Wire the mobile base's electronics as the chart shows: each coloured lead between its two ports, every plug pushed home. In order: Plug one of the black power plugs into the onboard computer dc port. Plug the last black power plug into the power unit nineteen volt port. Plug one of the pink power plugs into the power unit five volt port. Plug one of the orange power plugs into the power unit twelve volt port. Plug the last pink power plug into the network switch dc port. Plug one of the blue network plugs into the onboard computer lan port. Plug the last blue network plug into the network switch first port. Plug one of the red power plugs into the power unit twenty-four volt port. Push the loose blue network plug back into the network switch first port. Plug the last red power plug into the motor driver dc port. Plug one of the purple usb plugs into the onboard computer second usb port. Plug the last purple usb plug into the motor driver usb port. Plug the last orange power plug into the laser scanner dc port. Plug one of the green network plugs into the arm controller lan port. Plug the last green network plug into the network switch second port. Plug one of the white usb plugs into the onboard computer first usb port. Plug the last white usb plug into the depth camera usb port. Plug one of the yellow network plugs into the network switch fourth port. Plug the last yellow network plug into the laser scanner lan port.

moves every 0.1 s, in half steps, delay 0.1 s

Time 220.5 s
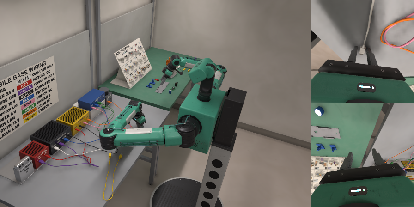C532 R534753735459591502495500400060e647723742 L501793632523596519435500576028e461737533

hold
hold
hold
hold
L498476496e498482501
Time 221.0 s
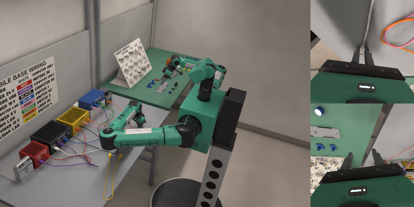C532 R534753735459591502495500400060e647723742 L501793632523595519435500576015e461737533

L490454491500496500500
L470440476500486500500
L447438457500478500500
L431438445500472500500
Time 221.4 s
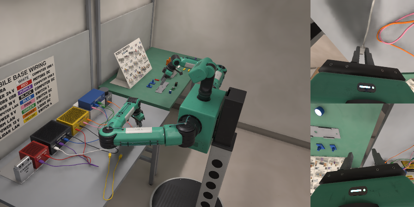C532 R534753735459591502495500400060e647723742 L496784629522595521430500572015e460732530

L425440441500470500500
L425440441500468500500e512462425
L424438444500468500500
L424438444500468500500
